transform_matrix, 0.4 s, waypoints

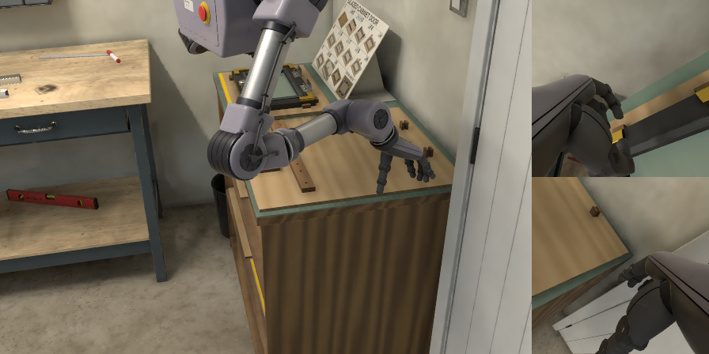R 257 -318 92, -1 -10 -100, 100 5 -2, 96, tips 15 -12 123, 26 105 124, 5 106 125, -16 106 122, -40 102 103. L 410 673 80, -4 8 -100, -16 -98 -7, 15, tips 15 -25 109, 23 -67 109, 5 -43 74, -11 -40 66, -27 -38 59. Base. Camera -613 -1240 843, 42 76 -51, 86 -50 -4
right matrix: -0.049 0.999 -0.011 0.257 0.994 0.047 -0.096 -0.318 -0.096 -0.016 -0.995 0.092; gripper: 0.096; thumb: 0.015 -0.012 0.123; index: 0.026 0.105 0.124; middle: 0.005 0.106 0.125; ring: -0.016 0.106 0.122; little: -0.040 0.102 0.103
left matrix: 0.986 -0.163 -0.038 0.410 -0.159 -0.984 0.076 0.673 -0.050 -0.069 -0.996 0.080; gripper: 0.015; thumb: 0.015 -0.025 0.109; index: 0.023 -0.067 0.109; middle: 0.005 -0.043 0.074; ring: -0.011 -0.040 0.066; little: -0.027 -0.038 0.059
base: 0.000 0.000 0.000

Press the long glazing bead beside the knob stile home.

right matrix: -0.049 0.999 -0.008 0.257 0.994 0.048 -0.094 -0.318 -0.093 -0.012 -0.996 0.092
left matrix: 0.992 -0.126 -0.002 0.381 -0.126 -0.992 -0.001 0.703 -0.002 0.001 -1.000 0.060; middle: 0.005 -0.044 0.074
